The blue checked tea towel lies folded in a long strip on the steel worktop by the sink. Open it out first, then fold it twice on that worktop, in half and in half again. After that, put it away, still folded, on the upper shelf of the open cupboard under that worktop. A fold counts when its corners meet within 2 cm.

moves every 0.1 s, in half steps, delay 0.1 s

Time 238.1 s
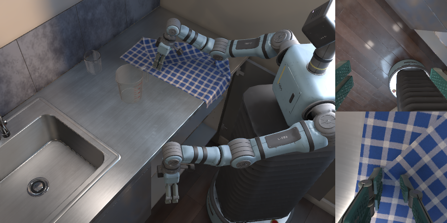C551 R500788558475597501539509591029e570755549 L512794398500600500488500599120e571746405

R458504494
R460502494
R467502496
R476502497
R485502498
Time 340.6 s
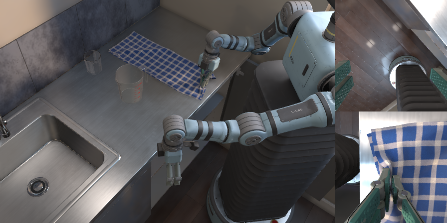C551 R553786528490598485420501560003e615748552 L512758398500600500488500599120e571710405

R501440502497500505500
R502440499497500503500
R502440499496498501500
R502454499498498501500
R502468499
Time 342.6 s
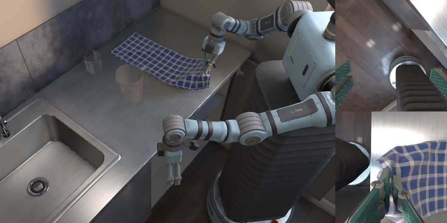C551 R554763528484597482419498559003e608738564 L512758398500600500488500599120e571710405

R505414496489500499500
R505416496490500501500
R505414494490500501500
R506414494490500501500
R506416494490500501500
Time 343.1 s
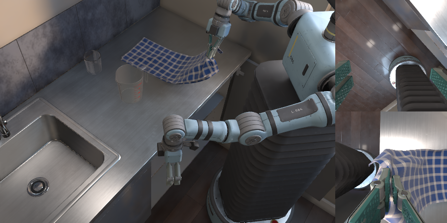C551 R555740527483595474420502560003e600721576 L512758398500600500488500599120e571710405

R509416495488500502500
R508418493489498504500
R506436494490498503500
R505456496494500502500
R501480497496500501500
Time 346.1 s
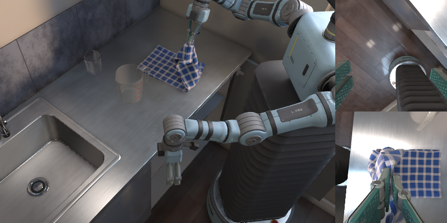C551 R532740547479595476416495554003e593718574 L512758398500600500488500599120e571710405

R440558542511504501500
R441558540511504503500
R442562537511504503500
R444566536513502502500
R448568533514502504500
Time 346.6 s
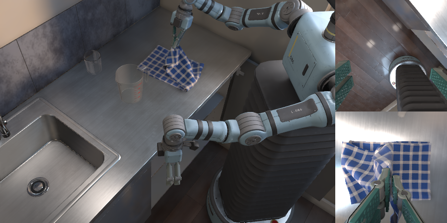C551 R517756557480596482417493555003e585724564 L512758398500600500488500599120e571710405

R451568532514504506500
R453572530515504508500
R457570528516504510500
R467554521515502508500
R479536513513502507500
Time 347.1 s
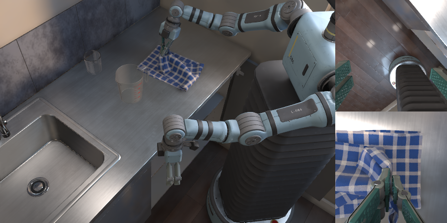C551 R505775565477597492418485555003e577724554 L512758398500600500488500599120e571710405

R490516507
R497506503
hold
R500498500501500502500
hold
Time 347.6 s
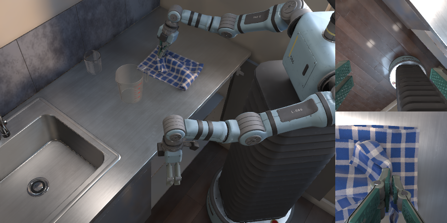C551 R503778566475597496419481555003e575724552 L512758398500600500488500599120e571710405

R500500500
hold
R496504501
R478526511502502508500
R462548520504502513500
R467538517506502513500
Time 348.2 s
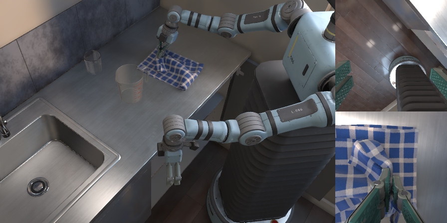C551 R501780567473596496419480555003e574723551 L512758398500600500488500599120e571710405

R486512509506502506510
R497500503503502503509
hold
hold
R500500500500500500524
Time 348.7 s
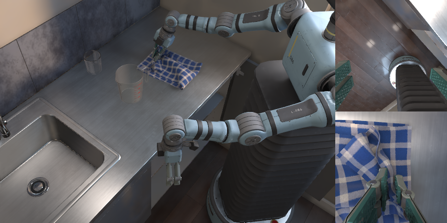C551 R497785569468595499421474555012e572721549 L512758398500600500488500599120e571710405

R491500505501500502500
R484502509504500505540
R483498512504500505500
R487494511503500503500
R495476506497500497500
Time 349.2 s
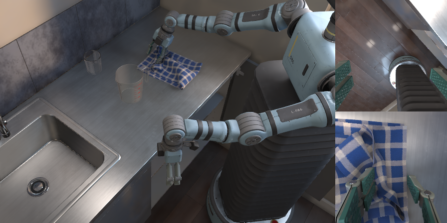C551 R495785571466594500422471555055e569718549 L512758398500600500488500599120e571710405

R506458498490500488500
R515438493484500482500
R520432491482498483500e476426510
R517454493488498487500e487446506
Re494474502
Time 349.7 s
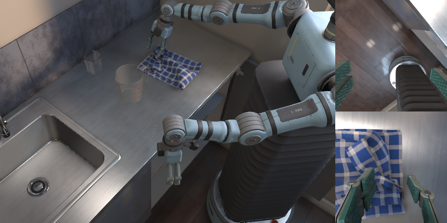C551 R496774571474596491419484557055e563704550 L512758398500600500488500599120e571710405

hold
R502498499
hold
hold
R500500473505488496540e509540489
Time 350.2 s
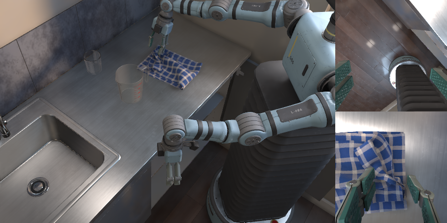C551 R497772570477597489419487557055e562701550 L512758398500600500488500599120e571710405

R499502444510476493500
R501506424513474494500
R503506424510480497500
R504504446
R504504478500496500500
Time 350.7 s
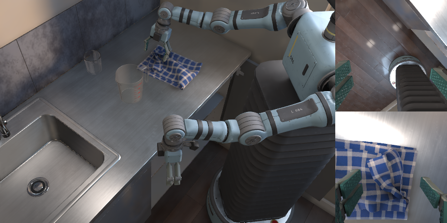C551 R497772557482598494410486542095e565715544 L512758398500600500488500599120e571710405

hold
hold
hold
hold
R499498498 L499502498
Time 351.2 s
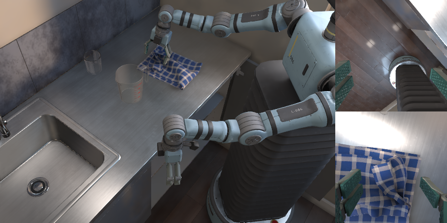C551 R497773554482598493410486541095e566717543 L512758398500600500488500599120e571710405

Re500506500 L501506497e500506500
R500498500e501514502 L502512499e500516500
Re501522504 L501522502e500524500
Re499524503 L501526502e500528500
Re497526503 L500532500e500532500
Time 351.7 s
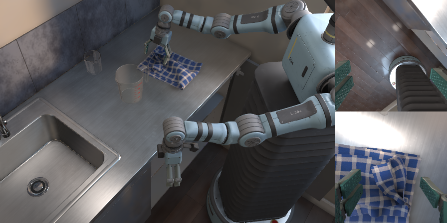C551 R497772554482598494410486540095e566719544 L512761398500600500488500599120e571712405

Re497528503 L499534498e500536500
Re495530504 L500538500e500540500
Re494530502 L500540500e500544500
Re492528502 L500542500e500544500
Re492526502 L500540500e500542500
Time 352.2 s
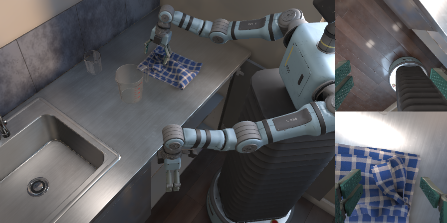C551 R497772554482598494410486541095e565727545 L512771398500600500488500599120e571722405

Re494522500 L500536500e500538500
Re494518500 L500532500e500534500
R502500499e496514499 L502526499e500528500
Re496512499 L502522499e500522500
L500516500e500514500
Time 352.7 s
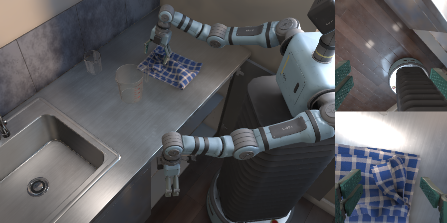C551 R497772554482598494410486541095e564733545 L512780398500600500488500599120e571732405

hold
hold
hold
hold
R499518496496506499506
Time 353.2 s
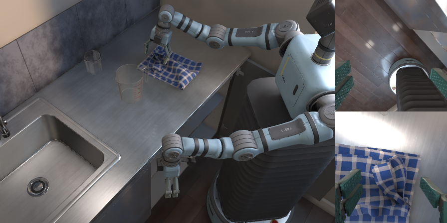C551 R497772554482598493410486541095e563734545 L512782398500600500488500599120e571734405

R496534493491512497500
R495540491488514495500
R494536489489514497500
R494538489489514497500
R495536491489512497500
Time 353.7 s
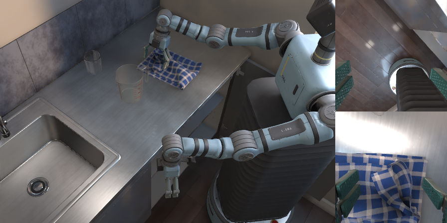C551 R496780553484598487414493550101e563733544 L512782398500600500488500599120e571734405

R496534495493508498500
R497528499
R500522500
R500514500501500502491
R498504501
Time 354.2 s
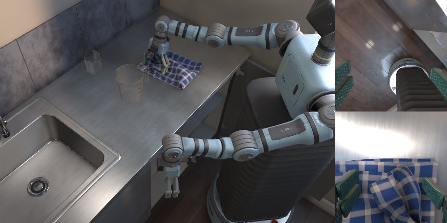C551 R496788552485597483417497555101e562732543 L512782398500600500488500599120e571734405

R499494503500500500471
R499490504
R499490504503500501490
R497494503503500503490
R495496504501500504490
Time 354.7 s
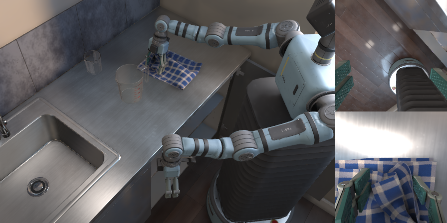C551 R495787552485597484417496555069e562731544 L512782398500600500488500599120e571734405

R493496504501500504490
R492498507504500505490
R491500505504500505490
R493502504504500505490
R495504504501500504490
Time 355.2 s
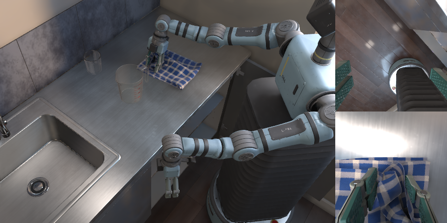C551 R493787554481597486417492555042e562732544 L512782398500600500488500599120e571734405

R495504504501500502490
R496502501501500502490
R500500500501500502490
R500502500500500500490
R500500500500500500490
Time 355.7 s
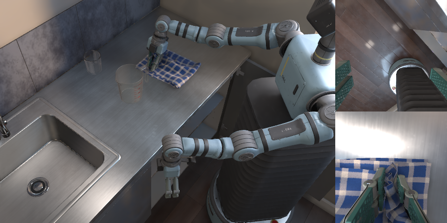C551 R492787554479597487417489555019e562732544 L512782398500600500488500599120e571734405

R500500500500500500494
R500500500500500500495
hold
hold
hold
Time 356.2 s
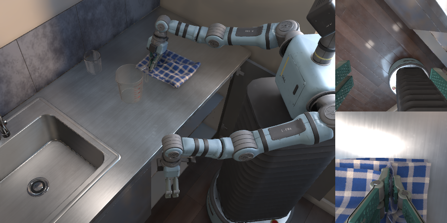C551 R492787554479597487417490555004e562732544 L512782398500600500488500599120e571734405

R500502500500500500490
hold
R500500500
hold
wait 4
R503484495502500499500
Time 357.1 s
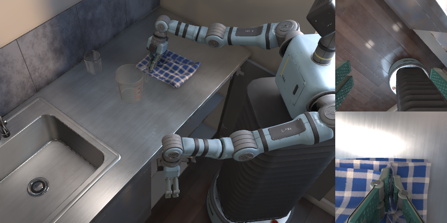C551 R492787554479597487417490555004e562732544 L512782398500600500488500599120e571734405

R505470488503500497500
R510468480502500493500
R516476472499500492500
R519488469499498490500
R522500470499498490500
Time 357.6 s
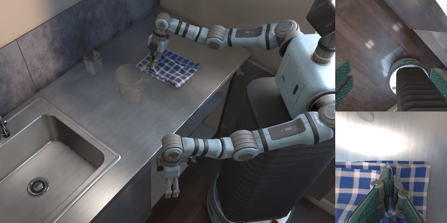C551 R494781550482598489417491555004e562734542 L512782398500600500488500599120e571734405

R519502475499498490500
R514504483
R508502491
R503500497499500498500
hold
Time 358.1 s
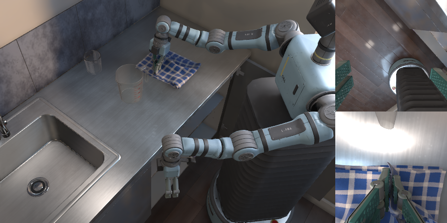C551 R498782545488599488416496554004e563737540 L512782398500600500488500599120e571734405

hold
hold
R511484501500500506500
R523466501498502513500
R532460500496502514500
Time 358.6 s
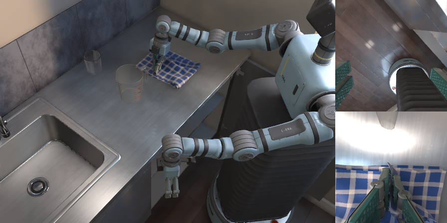C551 R498780545487598488416495554004e563738541 L512782398500600500488500599120e571734405

R535462497493500513500
R536462495493496513500
R536466493493494513500
R527484487493496504500
R517504480495498497500
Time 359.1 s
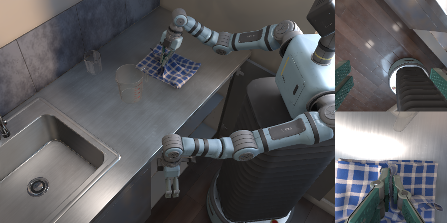C551 R507770544473595486417485554004e574747551 L512782398500600500488500599120e571734405

R499526484497500490500
R484538490502502487500
R474542498504504486500
R471538503508504491500
R477528505509502495500
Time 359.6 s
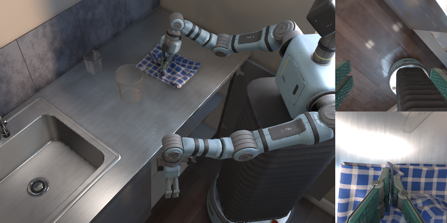C551 R506777541482597484417493555004e571747546 L512782398500600500488500599120e571734405

R485518505
R493506504
hold
R500498500503500501500
R500500500
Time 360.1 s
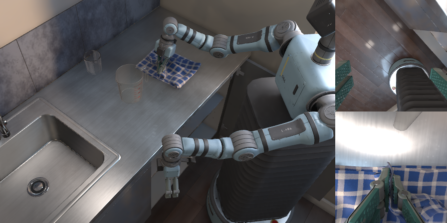C551 R503781542484598488417493555004e568745542 L512782398500600500488500599120e571734405

hold
R498498501
R488492508499500496500
R475486514500500494500
R470488518
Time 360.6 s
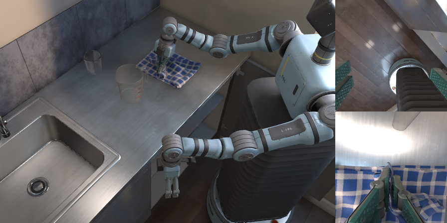C551 R502781543485598488417494555004e567744542 L512782398500600500488500599120e571734405

R473492515
R481498512
R486502509
hold
R498502501
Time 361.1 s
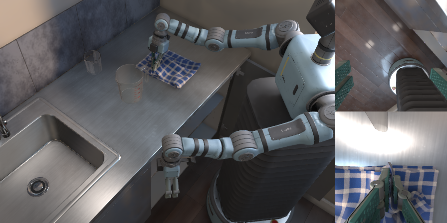C551 R496780546487598488417496555004e561733540 L512782398500600500488500599120e571734405

R500500500500500500500
R500500500
hold
R500500500
R496508501
